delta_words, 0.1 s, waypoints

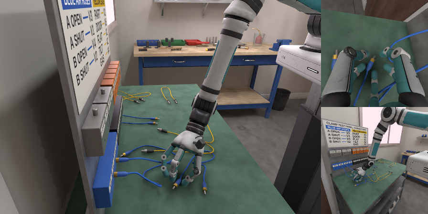R 56 488 484, -37 74 -56, -66 21 72, 50, tips 0 -33 147, 31 -10 147, 19 27 146, -19 27 146, -31 -10 147. Base. Camera 520, 0 45 90, 100 -1 0

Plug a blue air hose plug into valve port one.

R left 3 down 10 near 1 tipaway 0 close 34t500519500i482506500m489485500r510485501l518506501 B500500500
